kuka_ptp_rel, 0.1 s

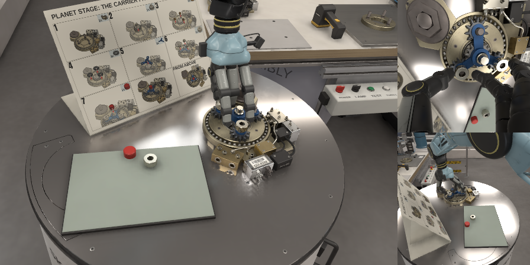R joints -61 57 -29 64 17 69 112, 659 580 79, 5 -16 -99, 25 -95 17, 34, tips 0 -31 176, 30 95 176, 0 26 178, -30 96 175. Torso joints 624. Base. Camera 508 -99 584, 10 73 -67, 99 -8 7

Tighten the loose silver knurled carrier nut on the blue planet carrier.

PTP_REL {A1 0.44, A2 -1.25, A3 1.86, A4 1.76, A5 -2.01, A6 -2.71, A7 -8.21}
GRIP(34.6)
SET_index({index_x 0.0, index_y 4.0, index_z -3.4})
SET_ring({ring_x 0.0, ring_y 3.8, ring_z -3.3})
